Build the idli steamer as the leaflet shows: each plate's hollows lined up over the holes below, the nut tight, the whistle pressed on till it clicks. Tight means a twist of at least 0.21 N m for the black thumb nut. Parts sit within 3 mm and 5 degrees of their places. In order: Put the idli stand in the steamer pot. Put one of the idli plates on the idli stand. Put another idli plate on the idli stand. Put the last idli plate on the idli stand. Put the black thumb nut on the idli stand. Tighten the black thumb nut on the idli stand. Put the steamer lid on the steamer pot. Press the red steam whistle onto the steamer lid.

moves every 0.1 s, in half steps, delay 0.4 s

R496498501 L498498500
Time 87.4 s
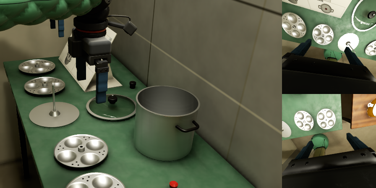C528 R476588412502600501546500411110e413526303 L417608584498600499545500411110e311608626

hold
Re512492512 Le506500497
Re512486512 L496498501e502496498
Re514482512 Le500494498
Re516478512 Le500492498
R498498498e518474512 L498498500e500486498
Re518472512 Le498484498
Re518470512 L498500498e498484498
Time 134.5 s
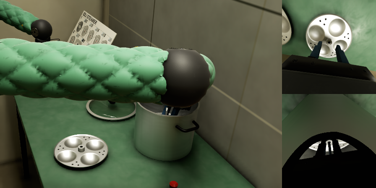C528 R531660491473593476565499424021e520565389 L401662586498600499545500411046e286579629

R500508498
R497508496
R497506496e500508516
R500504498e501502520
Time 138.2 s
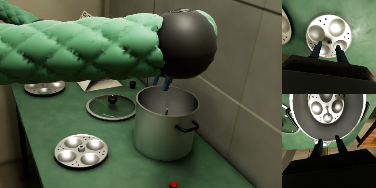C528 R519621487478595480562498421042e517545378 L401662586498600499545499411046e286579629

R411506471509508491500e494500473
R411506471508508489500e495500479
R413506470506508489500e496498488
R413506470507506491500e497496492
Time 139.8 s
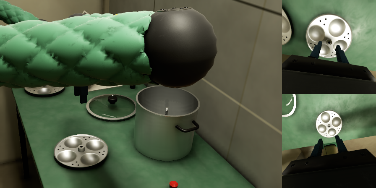C528 R461626469502600501547500411042e513540360 L401662586498600499545500411046e287579629

L500524498
L499526496
R497498496 L497524496
L497520496
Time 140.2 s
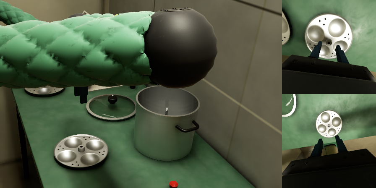C528 R461626469502600501547500411042e513540360 L401664586498600499545500411046e287580629

L498514498
L498506498
L500500498
hold
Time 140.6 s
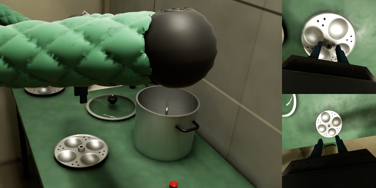C528 R461626469502600501547500412042e513540360 L401670585498600499545500411046e288582629

L500496498500500500460
L500496498500500500460
L500498498500500500460
L497498496500500500465
hold
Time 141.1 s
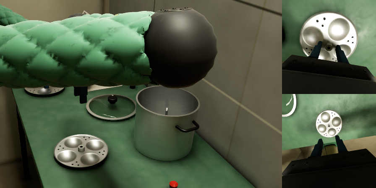C528 R460626469502600501547500412042e513540360 L401672585498600499545500411046e289582629

hold
hold
hold
hold
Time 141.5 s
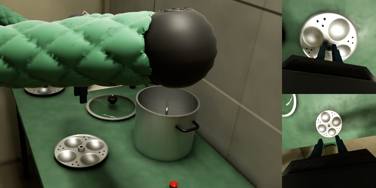C528 R460626469502600501547500412042e513540360 L401672585498600498545499411020e289582629

hold
L500490498
L500482498
L500466498
L500454498
L500438498502502500500
L503428495e503478504
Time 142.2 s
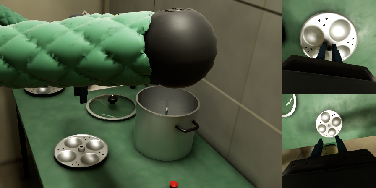C528 R460626469502600501547500412042e513540360 L401671585498600498545499411020e289582629

L511422490500504500500e517484504
L524424482
L542434470500504500500
L559444461500506500500
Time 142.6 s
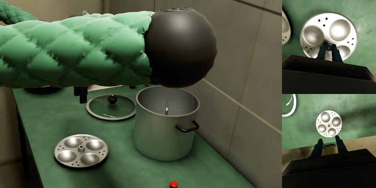C528 R460626469502600501547500412042e513540360 L401661585498600499545500410020e286580629

L567448458500508502500
L570450453500508500500
L568452454500506500500e605506513
L566452454500506500500e603498511
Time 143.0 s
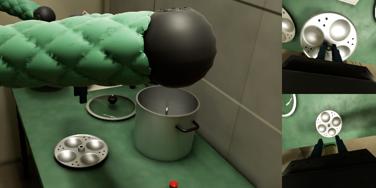C528 R460626469502600501547500411042e513540360 L408646581499600499542500409020e292578630

L568452452500506500500
L568454454500506500500
L570454453500508498500
L570456453500508498500
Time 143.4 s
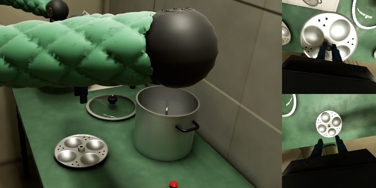C528 R461626469502600501547500412042e513540360 L423636572498600499537500407020e312579634

L568462452500506500500
L569466447502506500500
L571474445502506500500e608494480
L571482445500506500500e602494477
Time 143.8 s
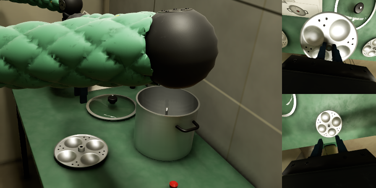C528 R461626469502600501547500412042e513540360 L439626562498600499532500405020e334579635

L571488443500506498500
L571492443500506498500
L572494443500506498500
L572494443500506500500
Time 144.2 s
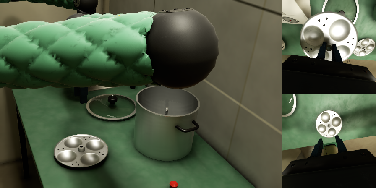C528 R461626469502600501547500412042e513540360 L454620551497600500528500404020e356577631

L572494441500506500500
L571494443500506498500
L572492441500506498500
L571492443500506498500e582498450
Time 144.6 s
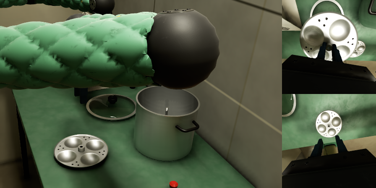C528 R461626469502600501547500412042e513540360 L468619540498600499524500403020e377577625

L571494445500506498500e577496448
L572494443
L569496445500504500500
L567494448500506498500
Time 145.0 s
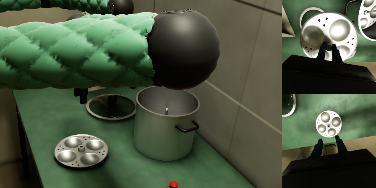C528 R461626469502600501547500412042e513540360 L487618526497600499519500402020e397578615

L571494445500506498500
L571496447500506498500
L571496445500506498500
L567496448500506498500
